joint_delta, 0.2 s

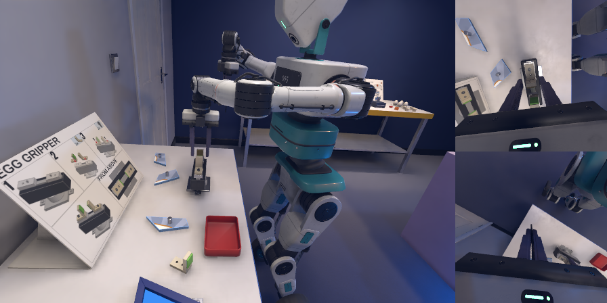R joints 111 71 -81 131 -66 106 -131, 306 -281 285, 1 0 -100, -25 97 0, 4. L joints 91 12 -94 88 -89 86 -22, 450 0 130, 0 0 -100, -99 15 0, 46. Torso joints 382. Base. Camera 526 782 517, -21 -88 -43, -98 20 8

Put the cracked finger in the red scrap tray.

R500500500500500500500496 L500500500500500500500460 B500500500
